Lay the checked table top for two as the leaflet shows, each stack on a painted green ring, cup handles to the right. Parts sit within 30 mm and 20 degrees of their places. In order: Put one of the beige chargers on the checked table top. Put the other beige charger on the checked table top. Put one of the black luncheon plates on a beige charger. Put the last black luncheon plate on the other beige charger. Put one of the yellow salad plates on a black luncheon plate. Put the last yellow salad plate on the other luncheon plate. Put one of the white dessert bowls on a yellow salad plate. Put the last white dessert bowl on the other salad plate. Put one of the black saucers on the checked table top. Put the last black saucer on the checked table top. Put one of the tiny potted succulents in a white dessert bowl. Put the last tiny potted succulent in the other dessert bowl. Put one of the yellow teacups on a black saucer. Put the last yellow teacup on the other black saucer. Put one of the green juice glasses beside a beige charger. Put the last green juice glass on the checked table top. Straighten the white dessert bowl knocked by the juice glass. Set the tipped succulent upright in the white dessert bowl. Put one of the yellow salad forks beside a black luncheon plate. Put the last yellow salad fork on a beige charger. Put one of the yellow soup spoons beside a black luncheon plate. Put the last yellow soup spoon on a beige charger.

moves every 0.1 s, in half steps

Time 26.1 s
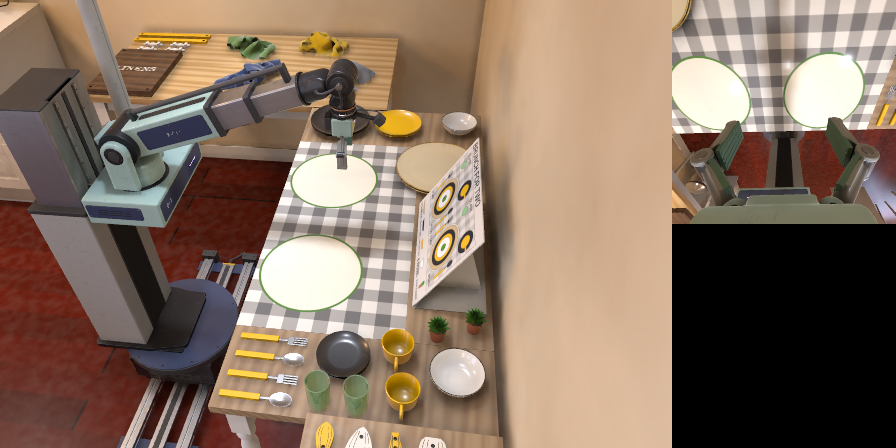C543 R501716548500600500486500401096e478667552

hold
E494490
E480467
E465441
E458429
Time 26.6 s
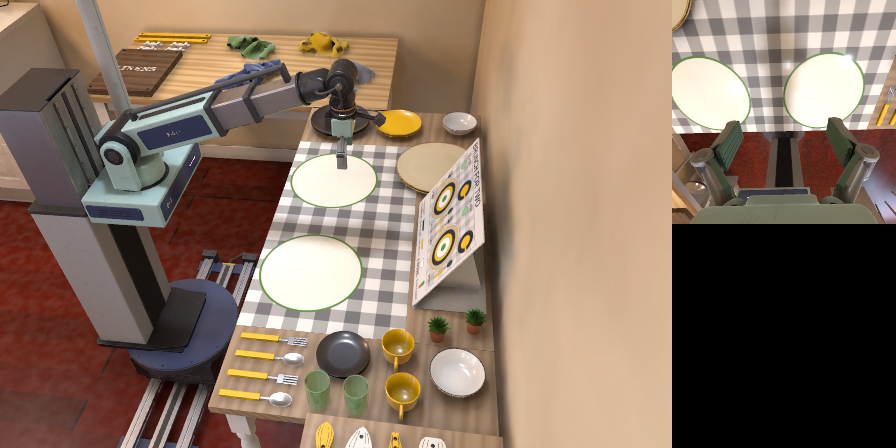C543 R501716548500600500486500401096e478667552

E465441
hold
hold
hold
hold
hold
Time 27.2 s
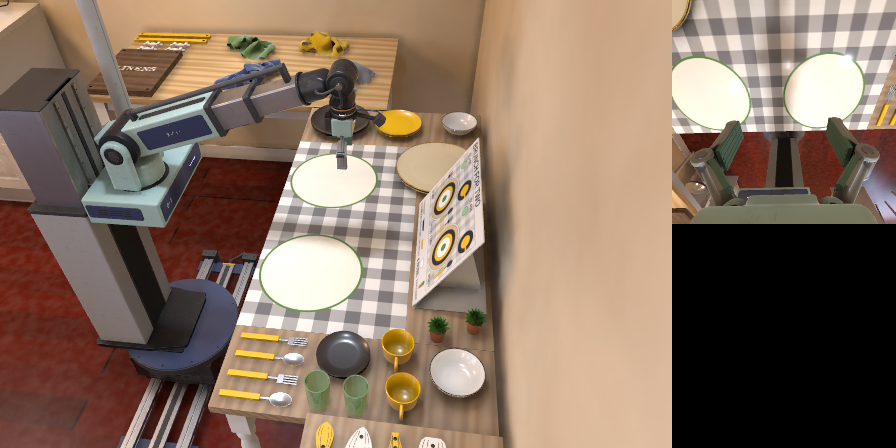C543 R501716548500600500486500401096e478667552

hold
hold
R511516528493492498460
R524532556486482495460
R538548585482474492460
R543554598477470489500
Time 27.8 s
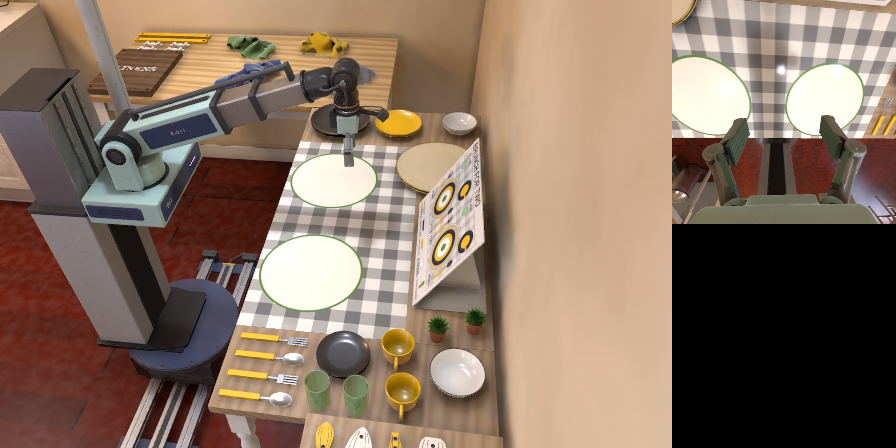C543 R505721558503600492496493400073e479671562

R547558606476468487460
R548560610474466488460
R548560610476466487500
R548560610476466487500
R546558610477466489500
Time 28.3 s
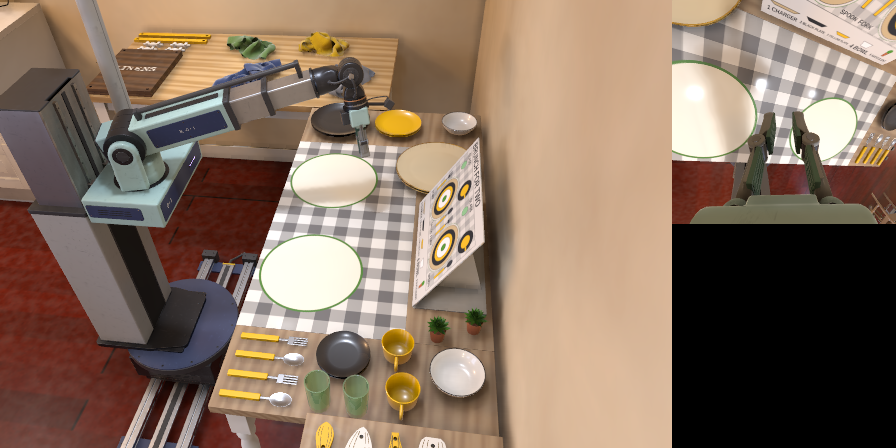C543 R515734581516596476519474405020e482684589

R546558610475466490500
R548560610474466488500
R548560610474466488500
R548560610476466487500
R548558610477466489500
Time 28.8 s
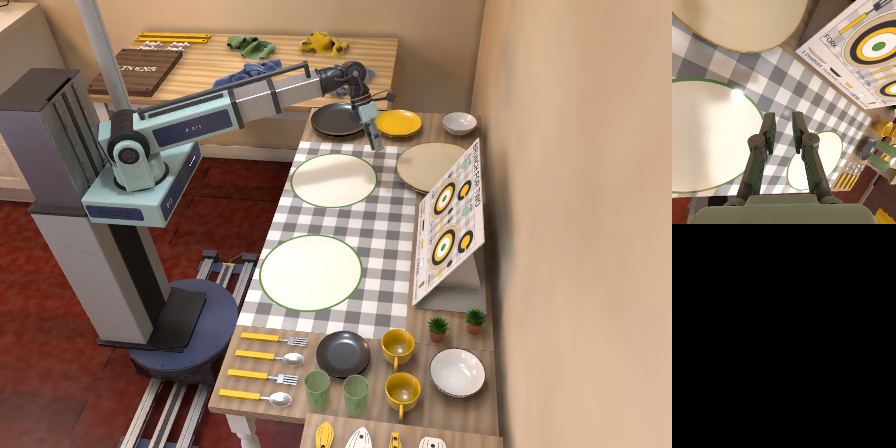C543 R526747604531588465538454419020e484698615

R546560610477466489500
R548560610475466490500
R549560611474466488500
R549560611476466487500
R547560612476466487500
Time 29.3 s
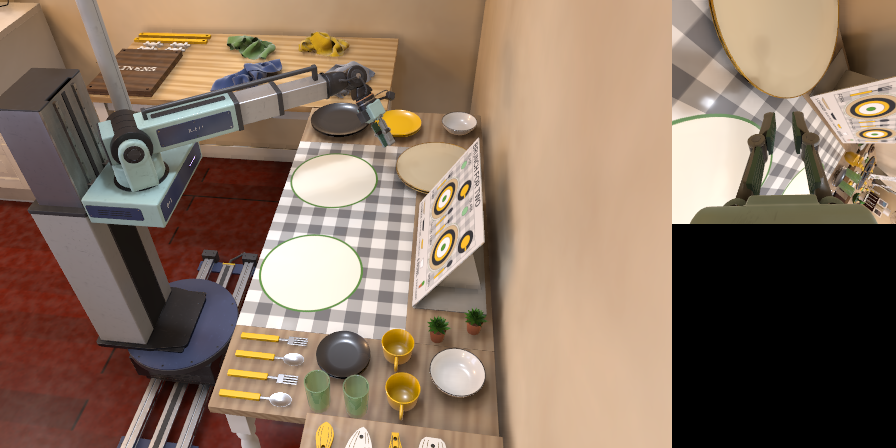C543 R536760628547578459551438441020e486714639

R546558610477466489500
R544554602477470489500
R539548589481474490500
R525532560488482495500
R512516530
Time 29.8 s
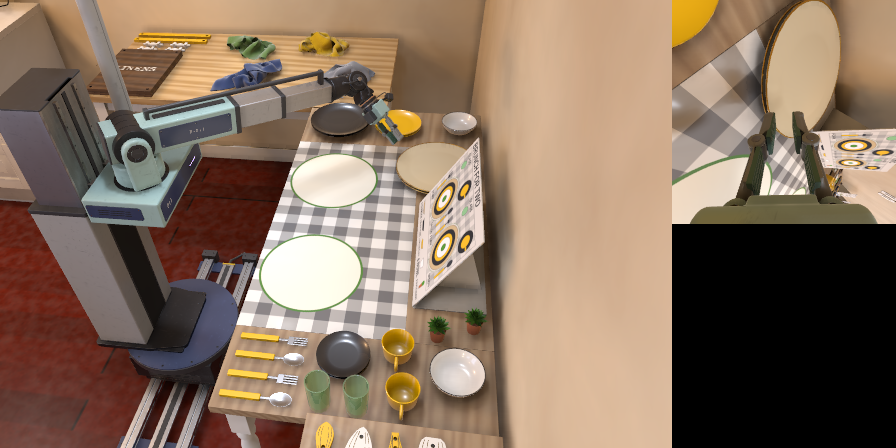C543 R544770647560568458556427461020e488728657

hold
hold
hold
R505530495
R510560491
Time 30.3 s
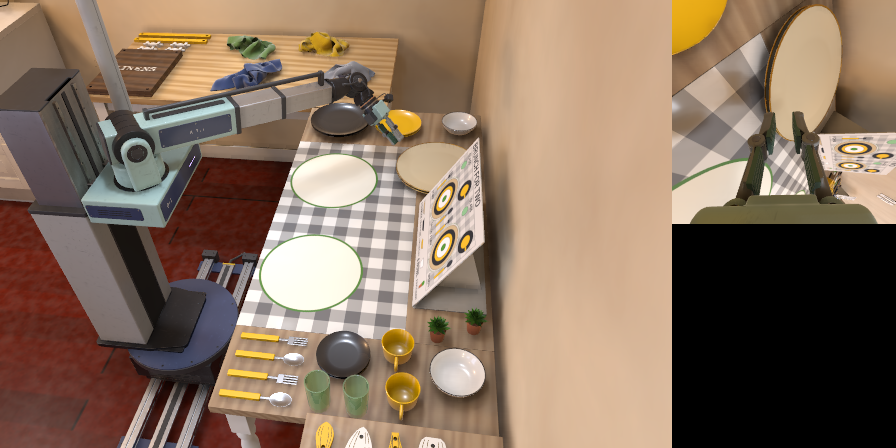C543 R544772647560569459557427461020e488729658

R519570487
R525556483
R523532484
R519514487
R514504490
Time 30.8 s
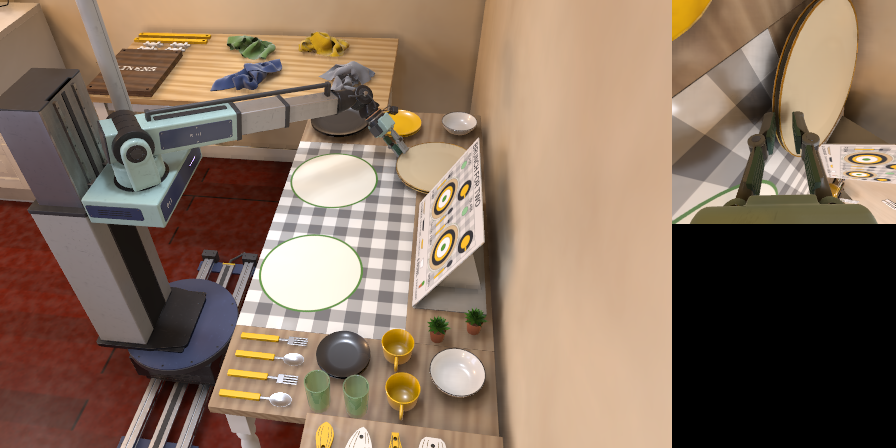C543 R549781644560569459556427461020e492739655

R511500493
R507500494
R503500497
hold
R500502500500500500480
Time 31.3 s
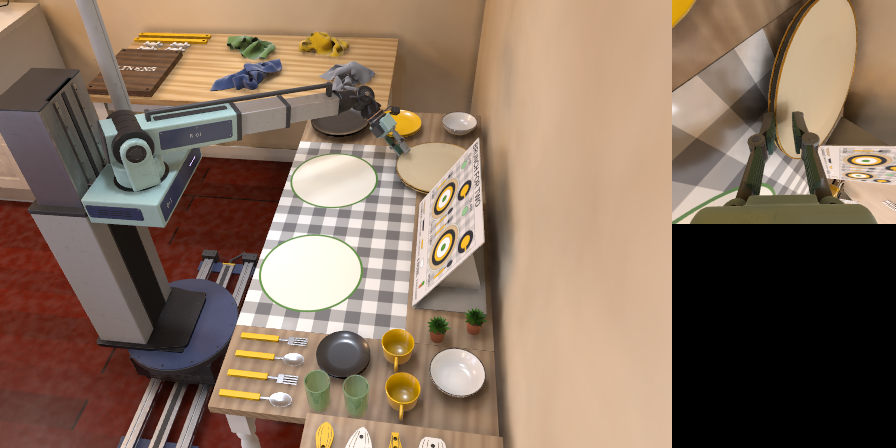C543 R550781643560569459557427461020e494739655

hold
hold
hold
R500498500498500499500
R497498503497500495500
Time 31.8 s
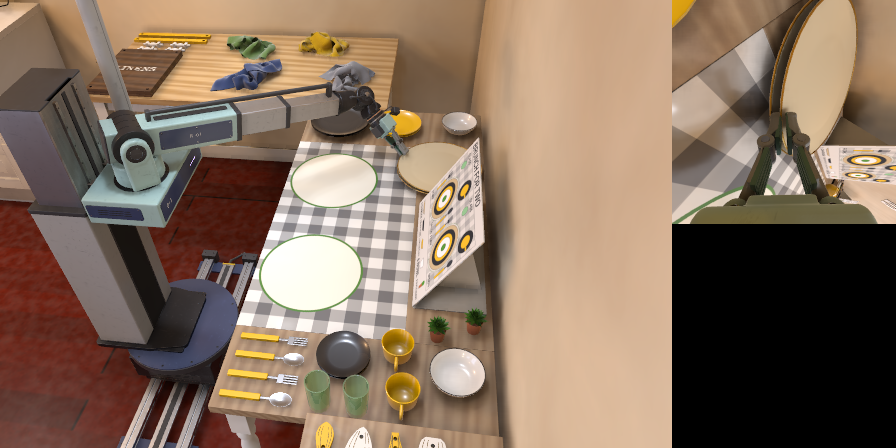C543 R550781643561568458556426462004e494739655

R491496506494500491500
R483498513487500483500
R475498517482500476500
R470502520478500469500
R470502522478500469500
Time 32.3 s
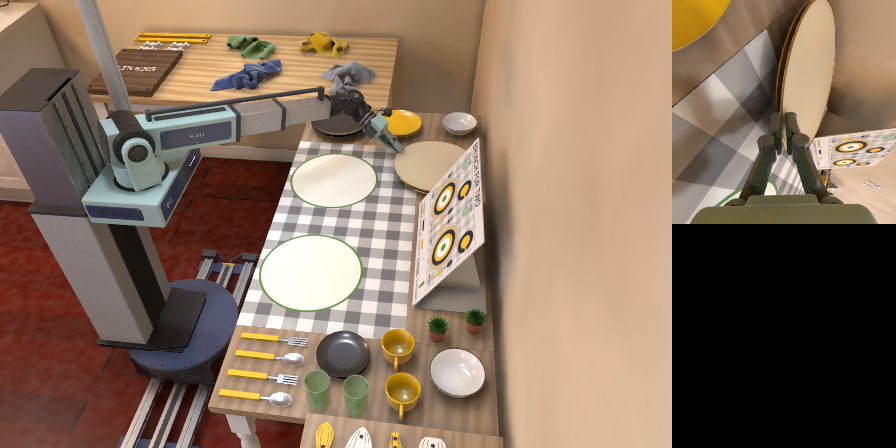C543 R545781646570552452543415471003e486745660

R476502518483498473500
R483502513487498481500
R489504507
R495506503497500495514
hold
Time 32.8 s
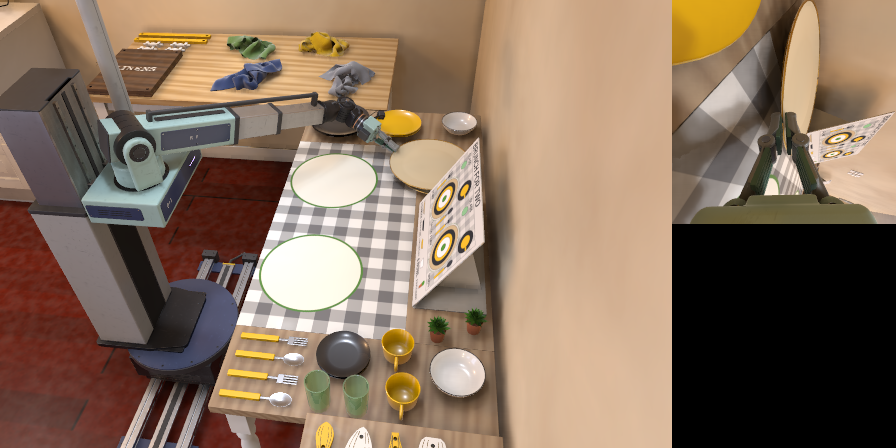C543 R542782648576540449533408477009e479753664

hold
hold
R502502500
R507502496
R514504490
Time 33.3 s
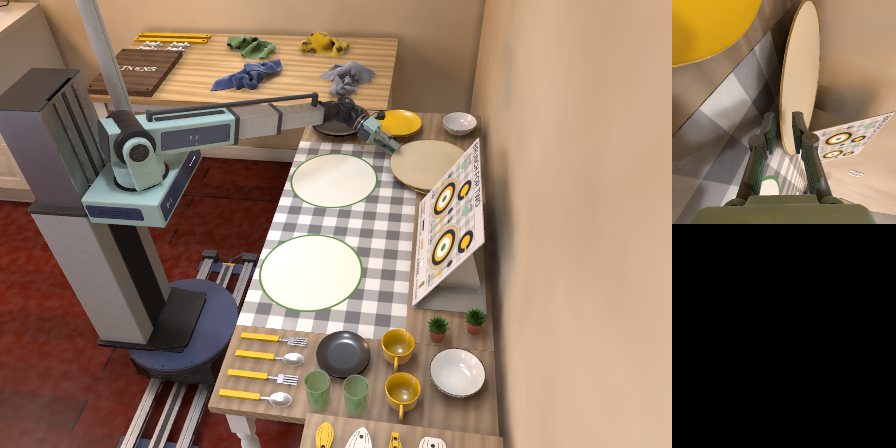C543 R543782648576540449533408477020e479753664

R517504487
R519504487
R514504490
R509502494
hold
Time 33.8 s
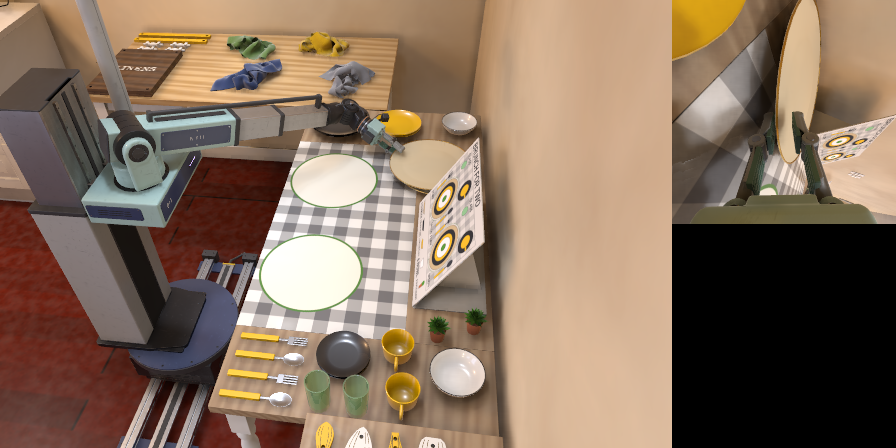C543 R546783645576540449533408477020e483754662

hold
R502500500500500500480
hold
hold
hold
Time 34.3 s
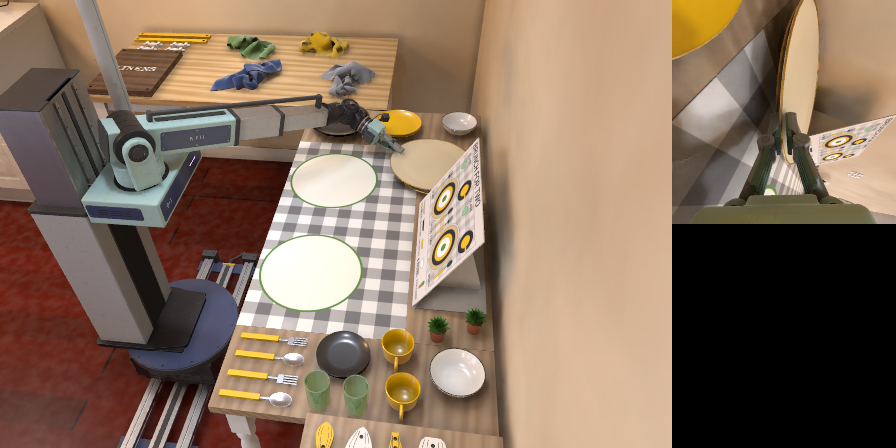C543 R546783645576540448533408478004e483754662

hold
hold
R498496500500500500500
R497482503497500497500
R493466504494500491500
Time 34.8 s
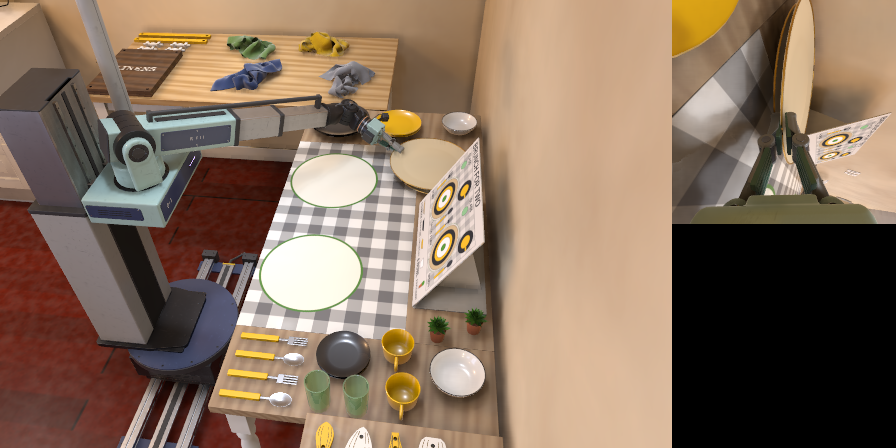C543 R546781646577537448530407479003e482755662

R489450507490500486500
R491450506488500484500
R495464503490500486500
R499482502
hold
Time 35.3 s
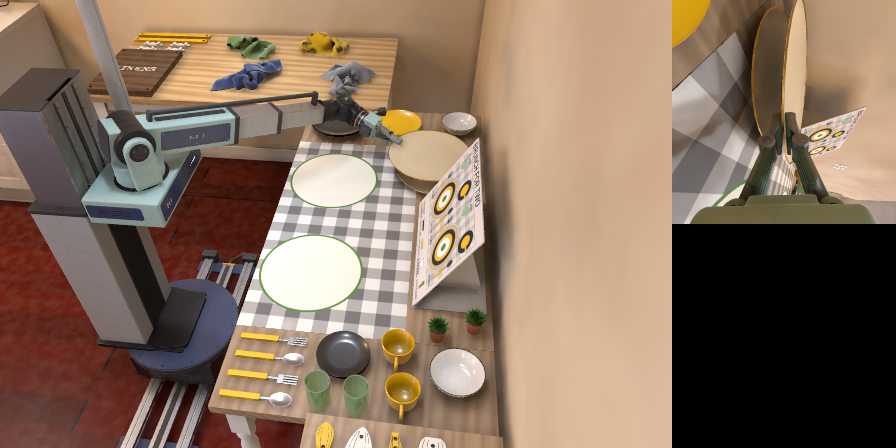C543 R545774646579528446523404484003e479752664

hold
hold
R466494502500506498500
R429488505500512498500
R393482500498518499500
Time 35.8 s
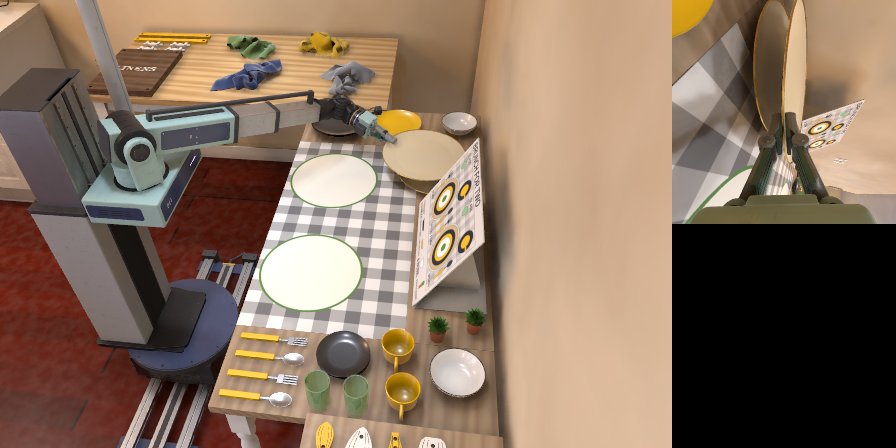C543 R538773647577528443522404483003e476752665

R376482490498520499500
R373484464498522499500
R378488440500522498500
R393492411500522498500
R407496393500522498500
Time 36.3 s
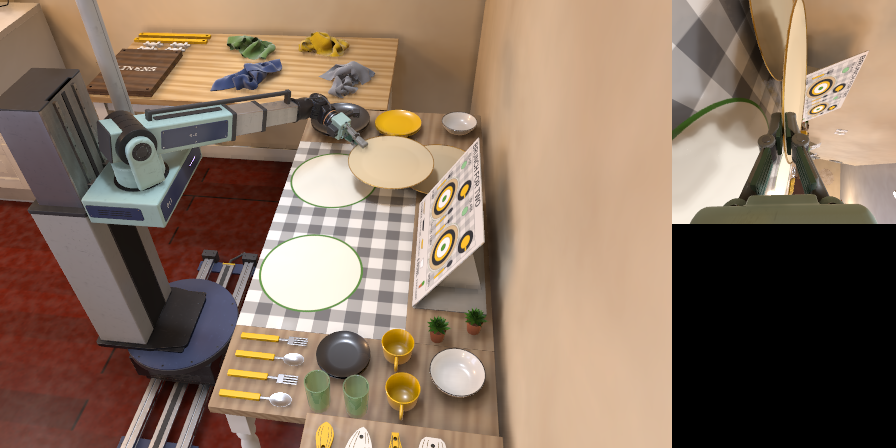C543 R513770636567528431519404480003e457749662

R419496382498524499500
R426494376498524499500
R429492375498524499500
R433492374500522498500
R435492374500522498500
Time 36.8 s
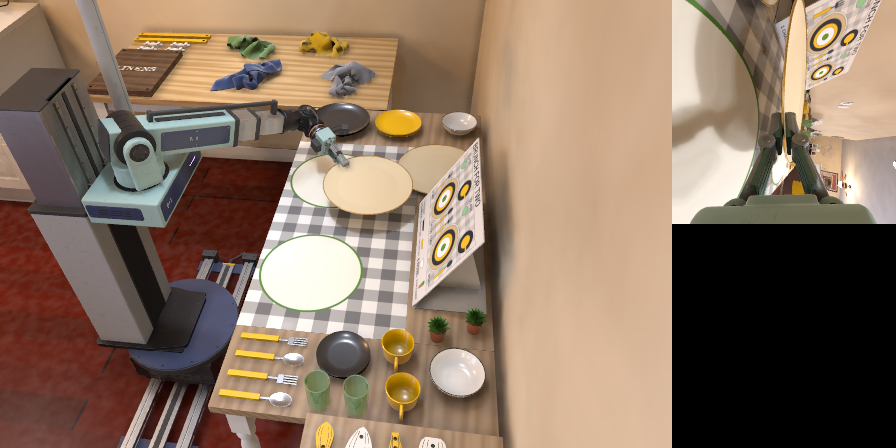C543 R498769609555528421515404477003e447747643

R437492373498522499500
R437492373498524499500
R437494373498524500500
R437498372498524500500
R437502373498522500500
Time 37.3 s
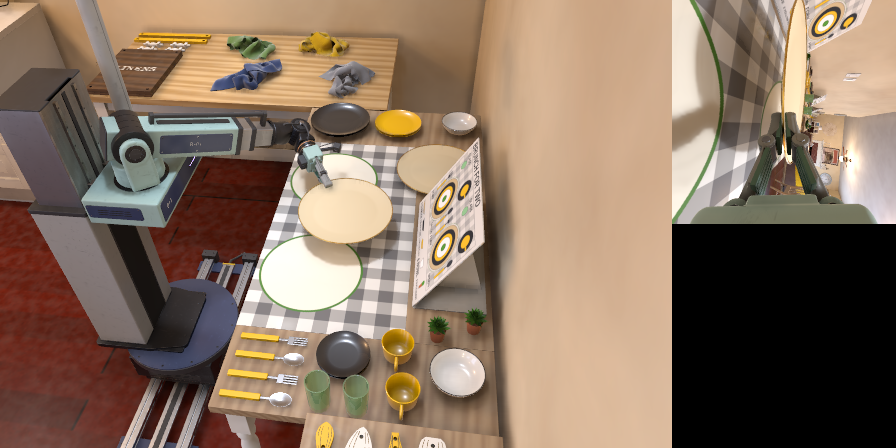C543 R485768582540528413512404475003e441745623

R437508373498522499500
R438514375498522499500
R438526377498524499500
R442538383498524500500
R452558401498522500500
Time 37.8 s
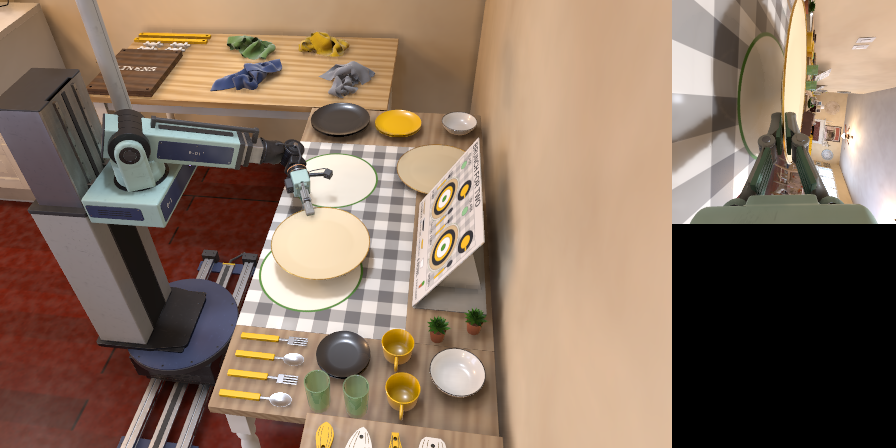C543 R472774555525528407507404473003e435748603

R462572423500520500500
R478570454502514500500
R490556478504508501500
R497536495506502500500
R500522498507500502514
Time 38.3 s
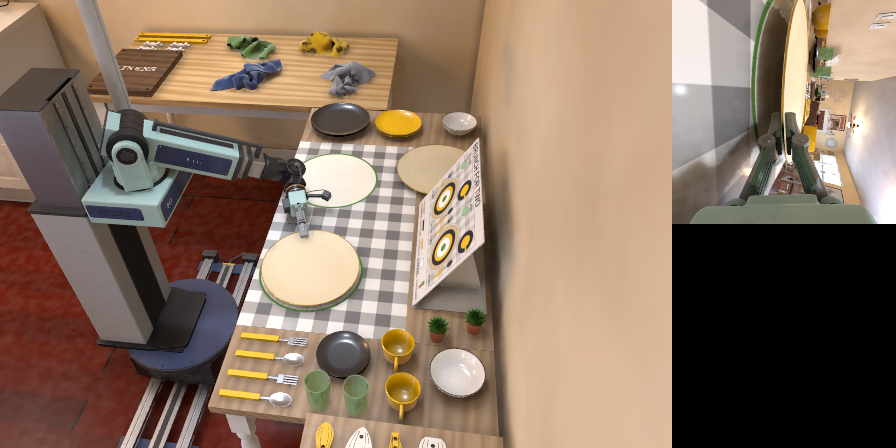C543 R468786547518530406505405470003e436757596

R500510500507500502508
R500500500
hold
hold
R500500500
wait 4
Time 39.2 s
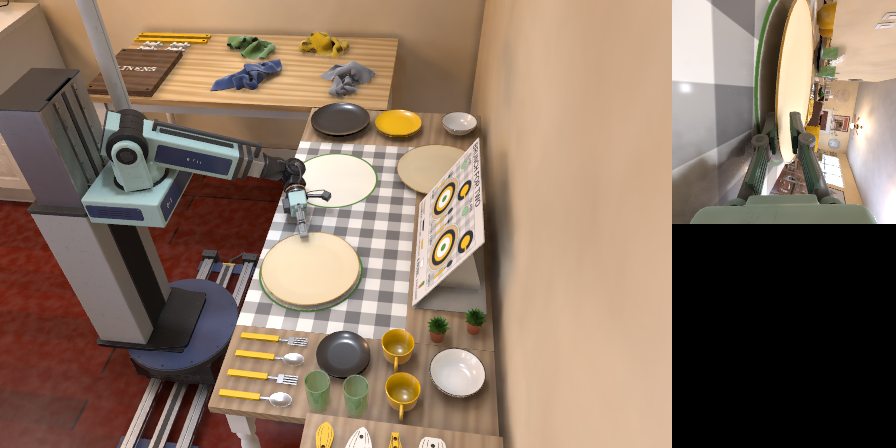C543 R468786547518533407506405468014e436757595

R497496519
R496490540500498500506
R503476569500488500500
R515462591500476502500
R538452604502464501500
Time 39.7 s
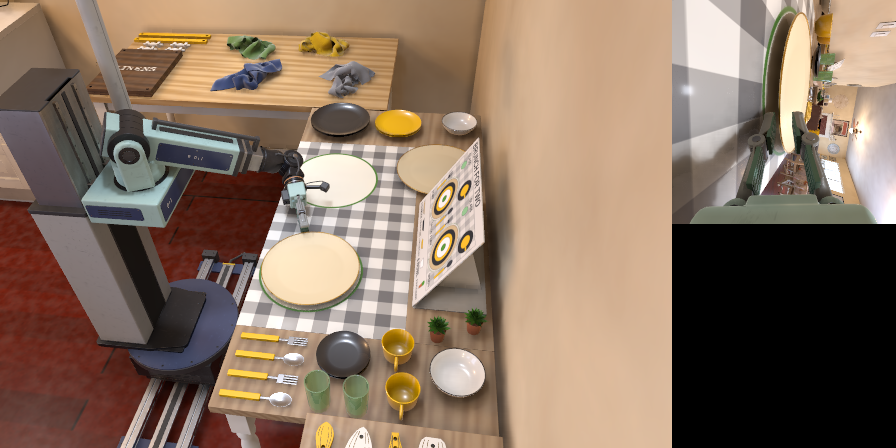C543 R468783557523533408508406468020e433754603

R560448609502456501500
R579458608502452501500
R591470607502450501500
R599484605503450503500
R604492604501450504500
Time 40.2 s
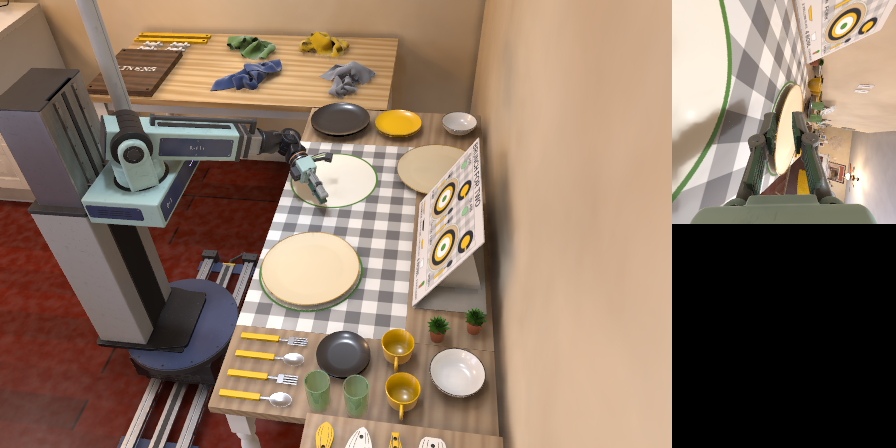C543 R484775580551536422520407471020e433746615

R608498603500450502500
R610500602502450501500
R610500600502450501500
R610496600502450501500
R610494600502450501500
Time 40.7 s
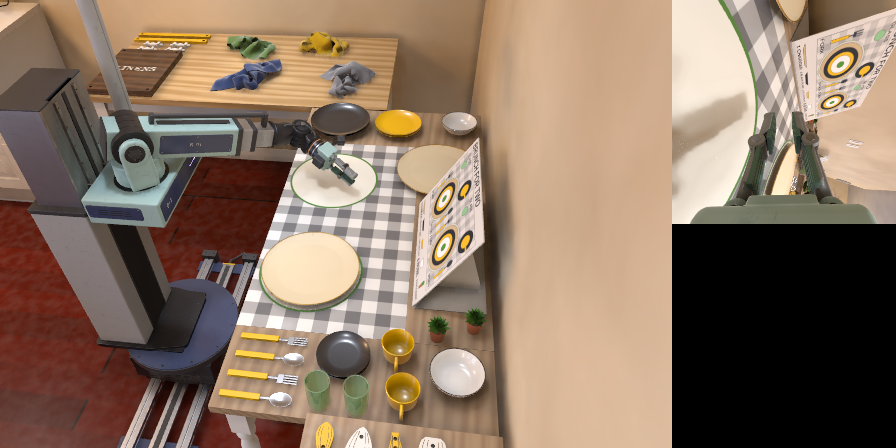C543 R506774602574538444531407479020e443746623

R610492600503448503500
R610494600503448503500
R607494599502450501500
R602496592502454501500
R588498581502458501500
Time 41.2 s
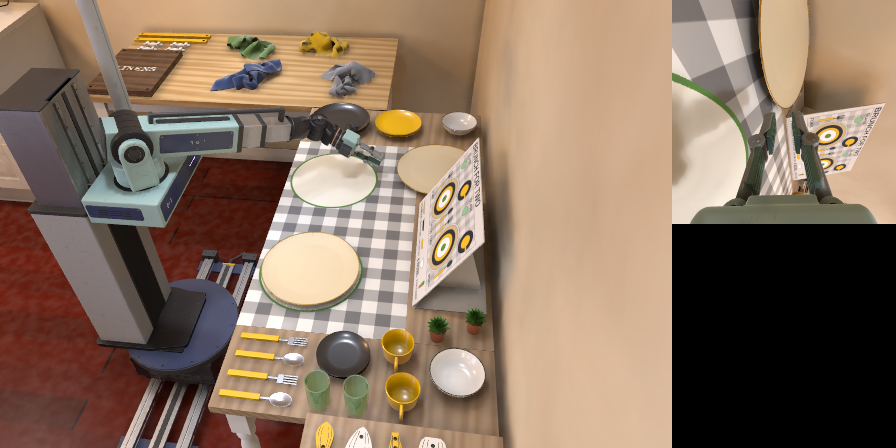C543 R529773623588540474539408490020e457744627

R561498553502472500500
R531498525502484500500
hold
R502500501
hold
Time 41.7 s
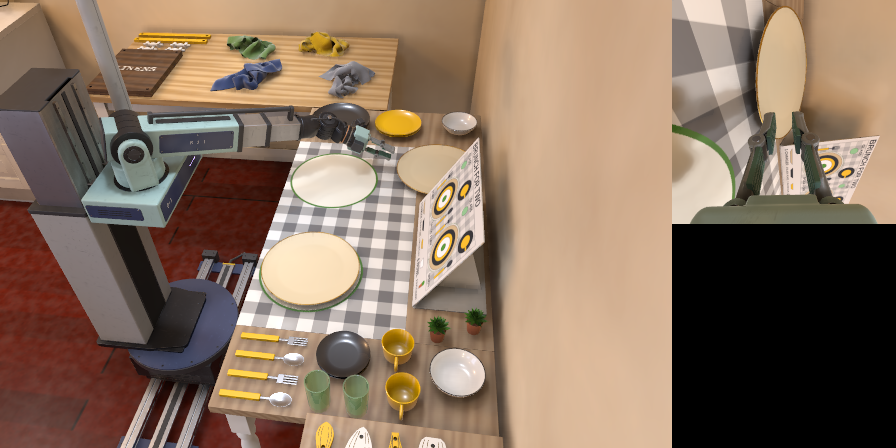C543 R536773630590541486540409494020e463744628

hold
hold
R508532500
R518562499
R528572497
R534558496
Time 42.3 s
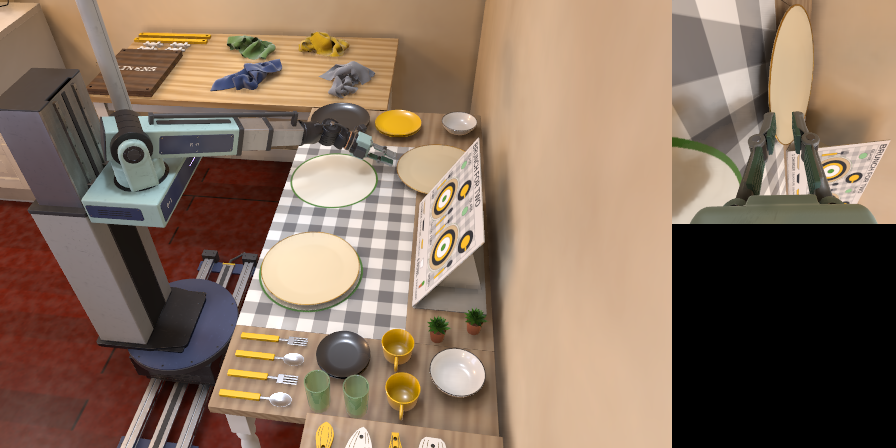C543 R539780630590541486540409494020e465751628

R535534493
R537520493
R532510494
R526504496
R516502498
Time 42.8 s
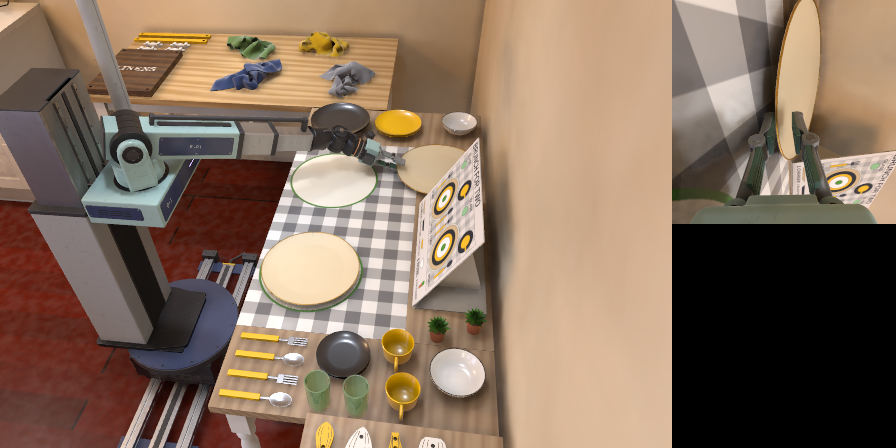C543 R546785628590541486540409494020e472755627

hold
R506502499
R504502499500500500480
hold
hold
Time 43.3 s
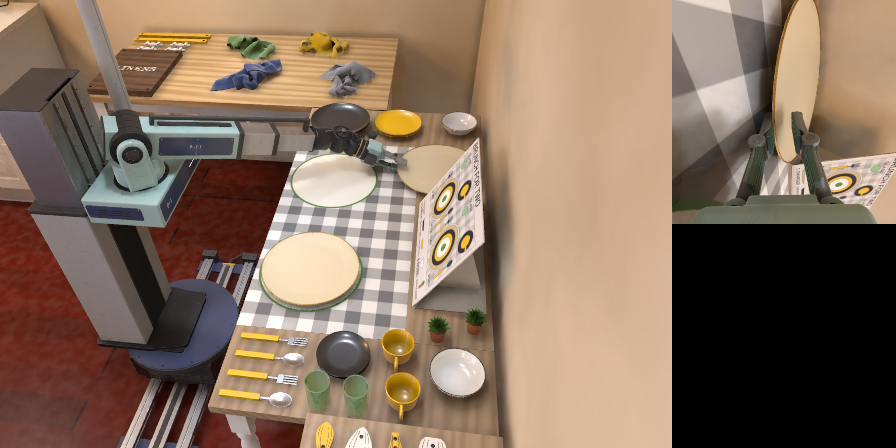C543 R547785628590541486540409494019e474755627

hold
hold
hold
R498500500
R498494500500500500500
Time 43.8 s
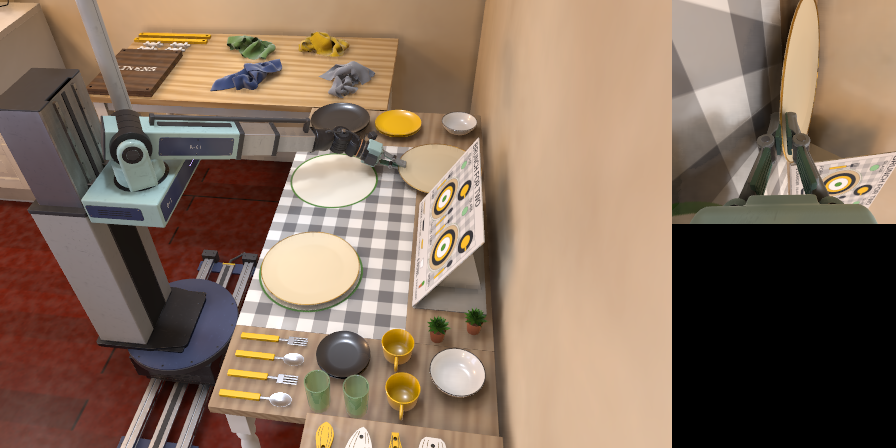C543 R547785628591539486539408494004e474756627

R496486501499500496500
R494476501498500492500
R492470502497500488500
R490462502499500486500
R490460502498500482500
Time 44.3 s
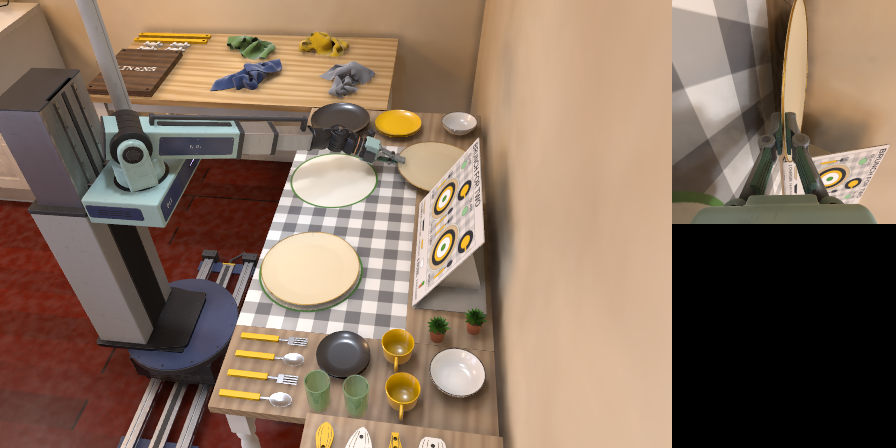C543 R546781628593534485534406495003e471754628

R494468501
R496482501498500490500
hold
hold
hold
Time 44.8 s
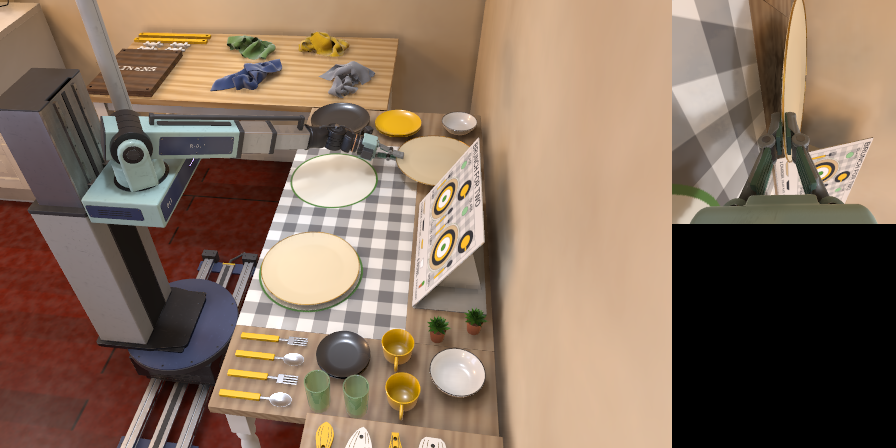C543 R545777629595528485528404496003e469753628

hold
R471494509501502496500
R439488521501506496500
R404482530499510496500
R385480533500512498500
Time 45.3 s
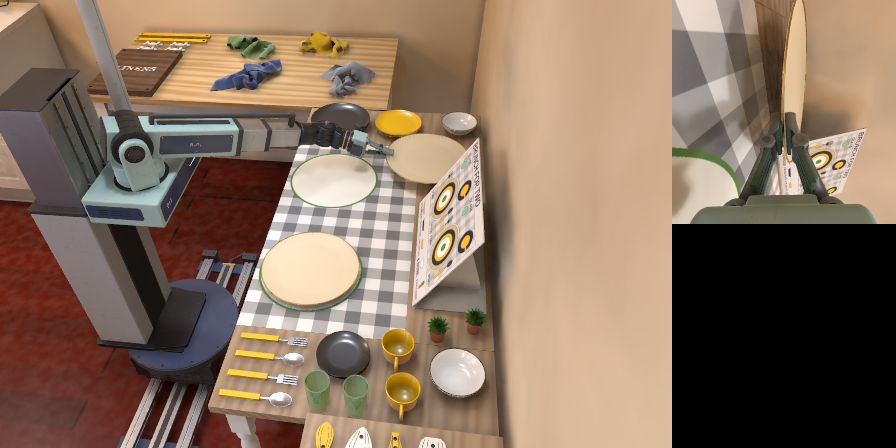C543 R535775632594527481527404495003e462752631

R375482527500514498500
R370482523500518498500
R368484517500520498500
R368488515500522498500
R365490513500524498500
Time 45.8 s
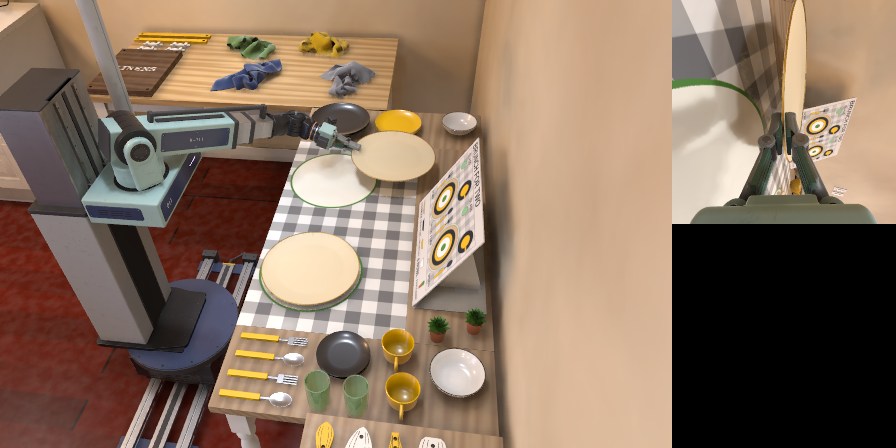C543 R506772636591527468526404491003e438749640

R365492513500528498500
R365498511500528500500
R367506511500528500500
R369520510500528500500
R375534511500528498500
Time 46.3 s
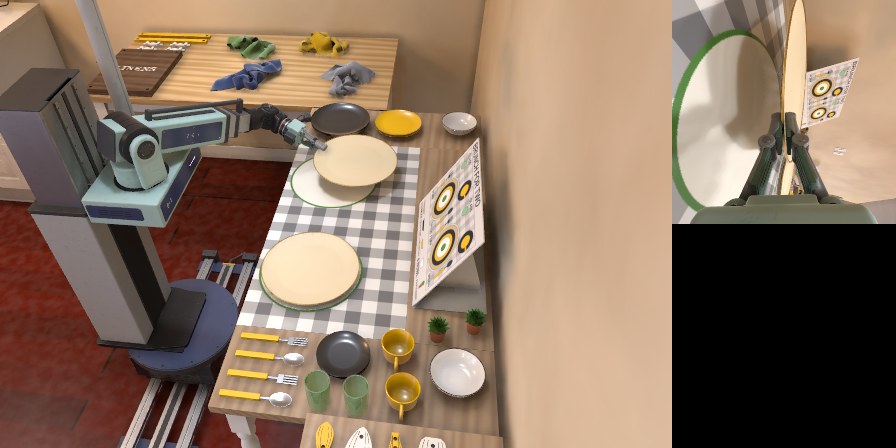C543 R478773639582528450523404485003e417748649

R397554509500526498500
R423568507500522498500
R457564502500516502500
R480552501503508505500
R496532499
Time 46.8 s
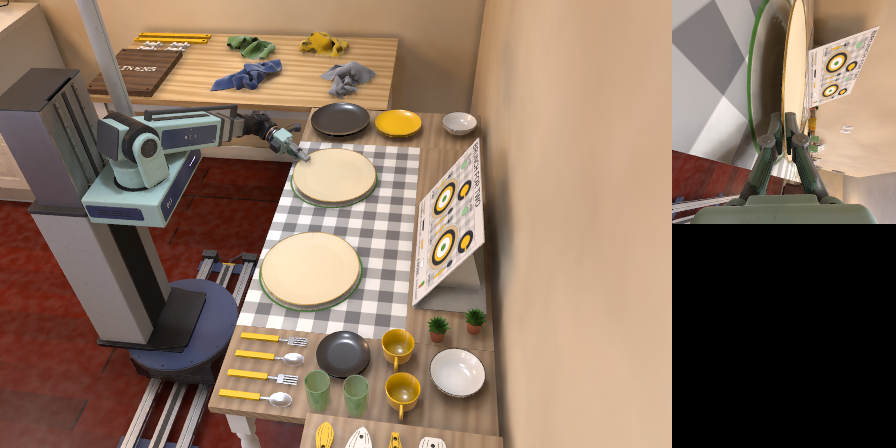C543 R465785640575529440523404481003e409758655

R500520500504500507514
R500508500504500507508
R500500500
R500500500
hold
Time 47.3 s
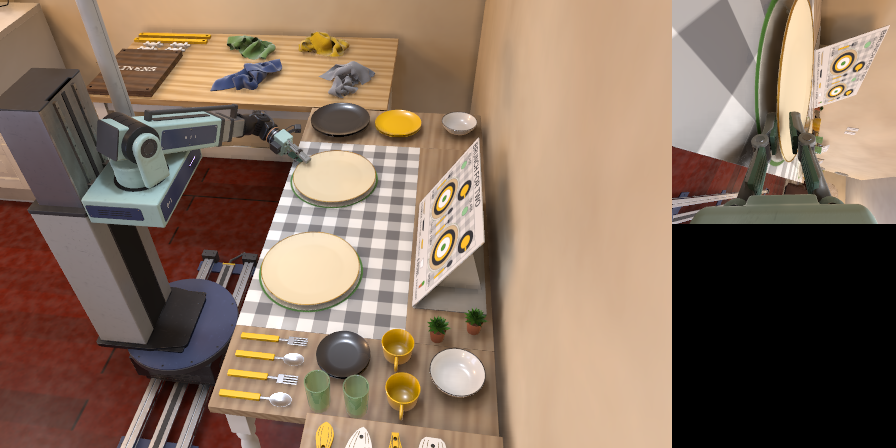C543 R465786640574533441526405480014e409757655

hold
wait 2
R486496512
R470490528500500500506
R454476553501494504500
R449462575504486509500
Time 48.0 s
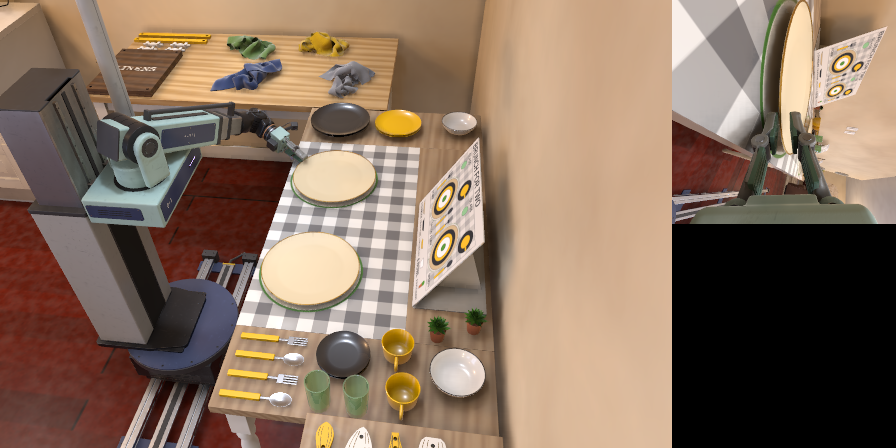C543 R461784644574533442526406480014e406756658

R459452599508478515500
R475448615509474518500
R493456630510470522500
R507464636510468522500
R515474641510466524500
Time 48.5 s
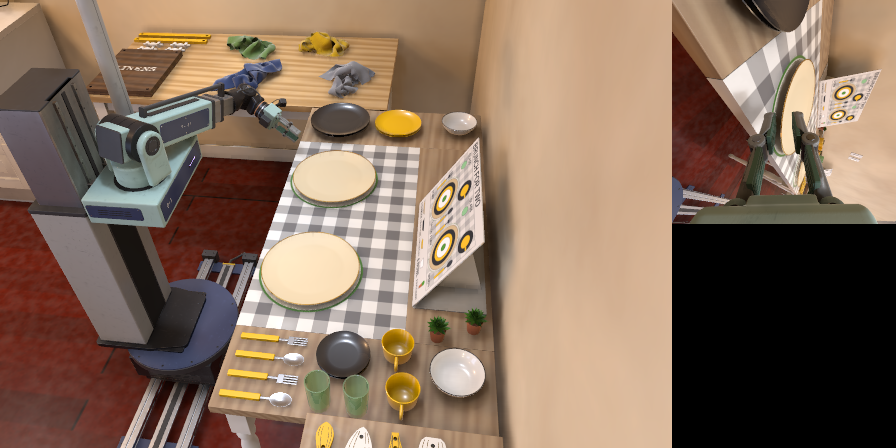C543 R456775668578547458543412480020e400742670

R519478642510466524500
R521480641512466524500
R525478640512466522500
R526480629511468520500
R526482613509472518500
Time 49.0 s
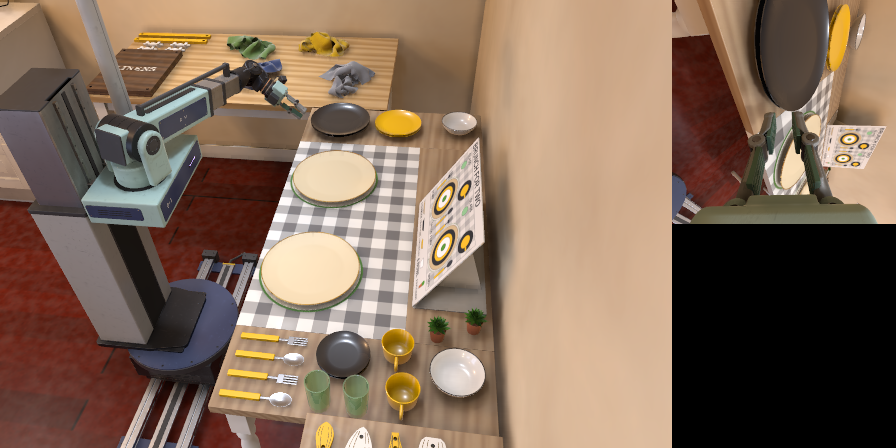C543 R460770697576562481561422487020e405731686

R519488574
R509494537503490505500
R503498512
hold
hold
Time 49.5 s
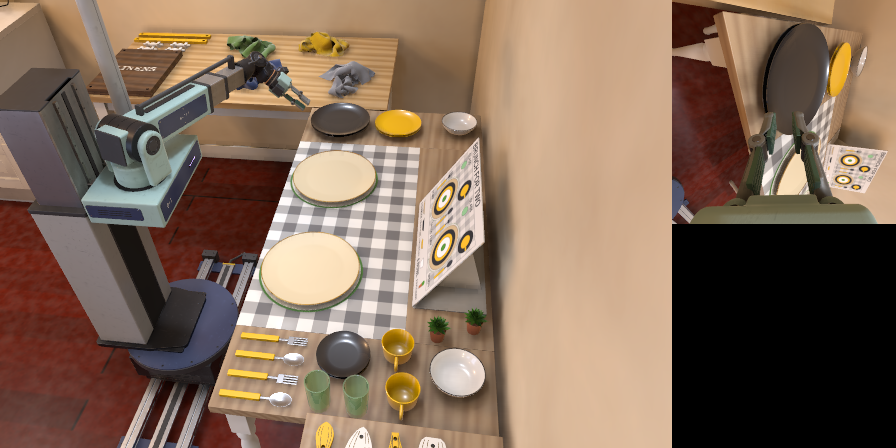C543 R462769707574567489566425490020e409728691

R506530499
R514560497
R524568496
R528556495
R526532496
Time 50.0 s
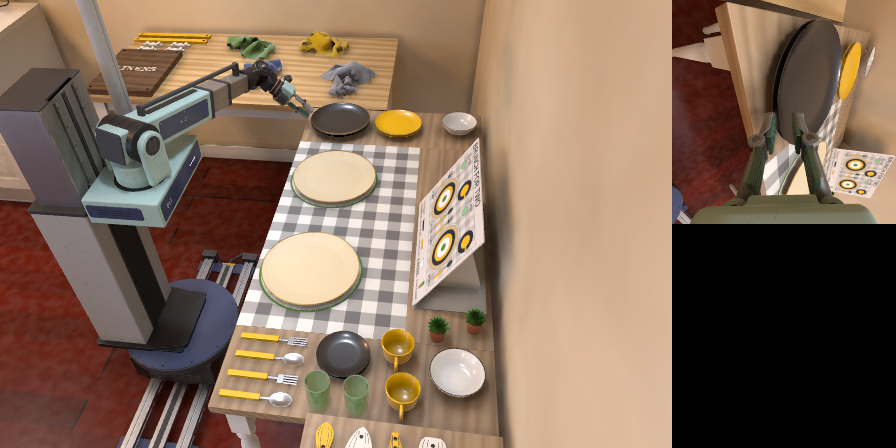C543 R465778706574566489566425490020e412736691

R522516497
R518506498
R514502497
hold
hold
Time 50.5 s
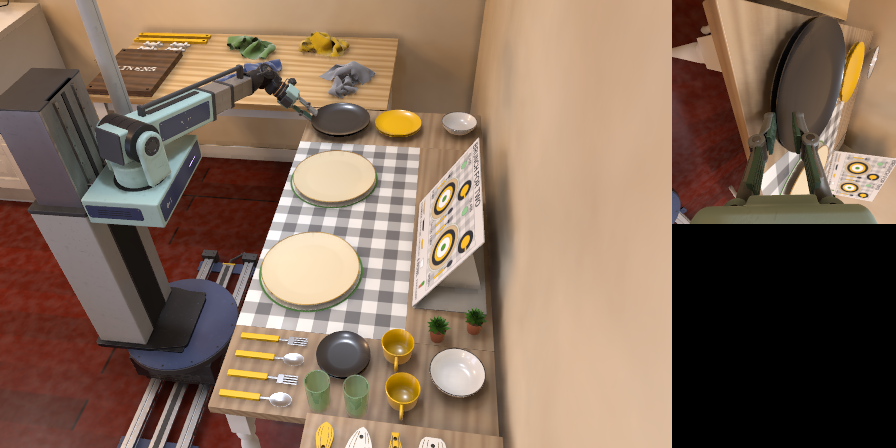C543 R469780706574567489566425490020e415738691

hold
R504502501500500500480
hold
hold
R502500500
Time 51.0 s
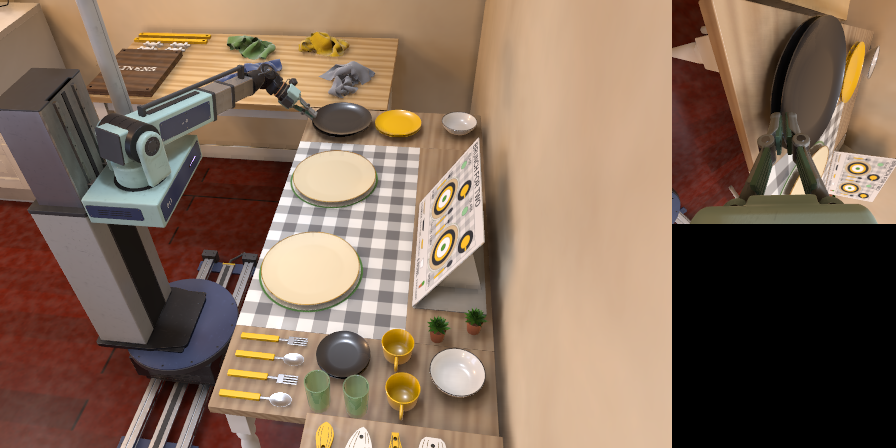C543 R469781706574567489566425490004e415738691

hold
hold
R496496501
R492490502499500496500
R482486502498500490500
R472486505496500484500
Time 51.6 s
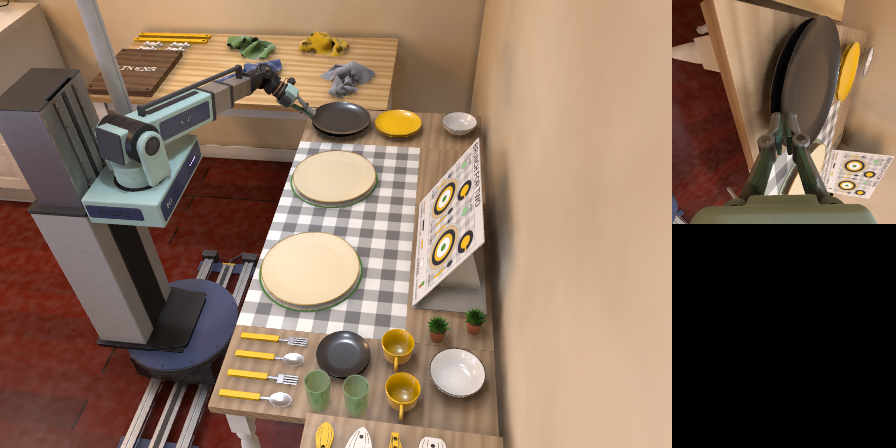C543 R468779706576564488563423490003e413738691

R464490505497500478500
R460492506496500476500
R464496505497500478500
R472498505498500482500
R483502504
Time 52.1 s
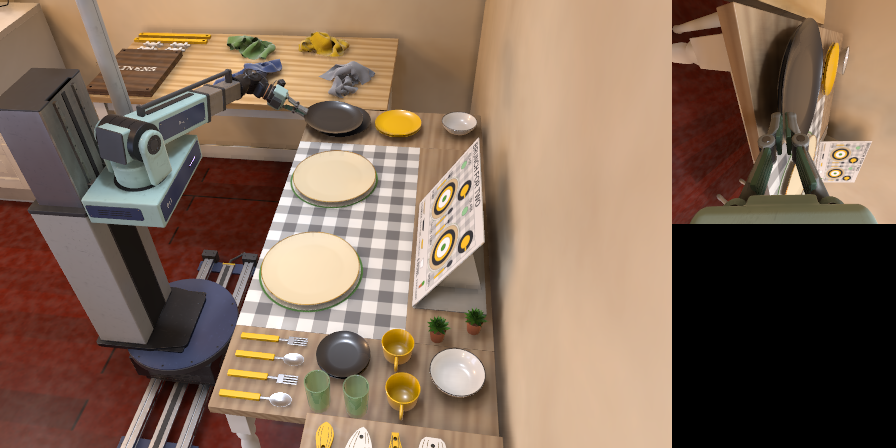C543 R461778707585551487551414492003e403743692

R492504502
R496504501500500498514
hold
R500502500
hold
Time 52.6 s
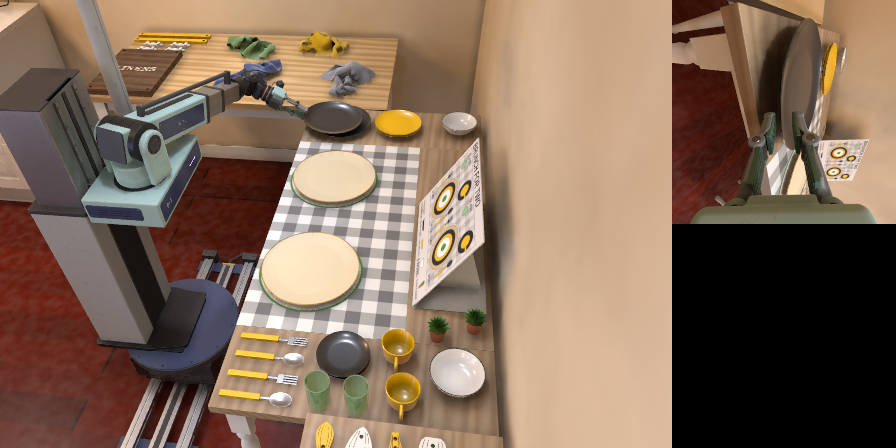C543 R460779707585550487550413492020e401744693

R504504499
R508508498
R514512499
R520512497
R520510497
